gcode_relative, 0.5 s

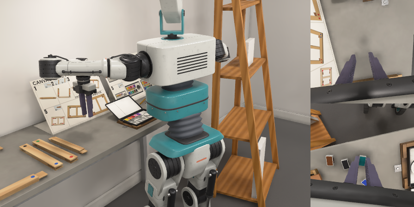R 380 -224 16, 0 0 -100, 10 99 0, 18. L 399 301 107, 0 0 -100, -97 -25 0, 38. Base. Camera -1095 903 745, 77 -53 -35, -58 -82 -4

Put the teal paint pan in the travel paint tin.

T1 G91 G1 X-2.1 Y10.6 Z26.4 A-0.1 B0.1 C1.1 S13.2
